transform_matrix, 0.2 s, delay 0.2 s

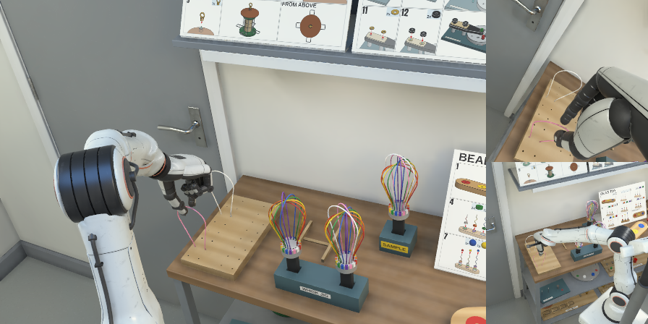R 629 90 165, 0 0 -100, 91 -42 0, 3, tips 22 49 176, 22 83 179, 9 62 105, -14 57 93, -31 55 84. Base. Camera -477 -362 1098, 79 21 -57, 15 -98 -14
matrix: 0.418 0.908 0.003 0.629 0.908 -0.418 0.002 0.090 0.003 0.002 -1.000 0.165; gripper: 0.003; thumb: 0.022 0.049 0.176; index: 0.022 0.083 0.179; middle: 0.009 0.062 0.105; ring: -0.014 0.057 0.093; little: -0.031 0.055 0.084
base: 0.000 0.000 0.000

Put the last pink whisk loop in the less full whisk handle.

matrix: 0.418 0.909 0.004 0.628 0.909 -0.418 0.001 0.091 0.003 0.003 -1.000 0.162; gripper: 0.000; thumb: 0.022 0.051 0.176; index: 0.023 0.079 0.178; ring: -0.014 0.058 0.093; little: -0.030 0.055 0.084
